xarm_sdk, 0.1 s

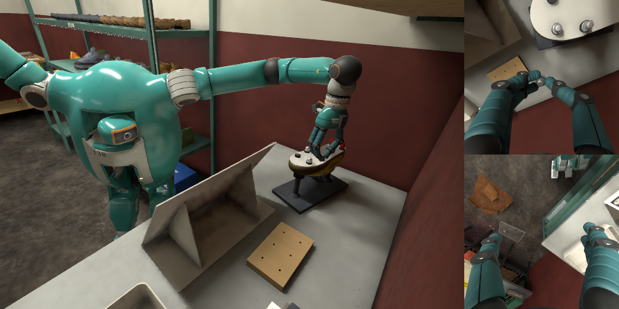R 365 -306 467, 0 0 -100, 0 100 0, 126, tips 0 -75 146, 12 74 147, -12 74 147. L 279 656 261, 1 0 -100, -23 97 0, 7, tips 0 14 145, 12 -10 146, -12 -12 146. Base. Camera 850 334 600, -86 8 -51, 7 100 4
right.set_servo_cartesian([364.7, -305.9, 467.3, 180.0, 0.0, 180.0])
right.set_gripper_position(850)
right.move_thumb(0.0, -74.9, 145.6)
right.move_index(11.5, 73.6, 146.7)
right.move_middle(-11.5, 73.6, 146.7)
left.set_servo_cartesian([279.4, 655.7, 261.2, -179.9, 0.3, -166.4])
left.set_gripper_position(49)
left.move_thumb(0.0, 13.5, 145.3)
left.move_index(11.5, -9.5, 145.9)
left.move_middle(-11.5, -12.1, 146.3)
base.move(0.0, 0.0, 0.0)

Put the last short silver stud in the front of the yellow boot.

right.set_servo_cartesian([364.7, -305.9, 467.6, 180.0, 0.1, 180.0])
left.set_servo_cartesian([238.2, 657.9, 262.2, -180.2, -0.3, -147.9])
left.set_gripper_position(0)
left.move_thumb(0.0, 6.3, 142.3)
left.move_index(11.5, -4.2, 144.3)
left.move_middle(-11.5, -4.3, 143.5)
base.move(0.1, 0.0, 0.0)
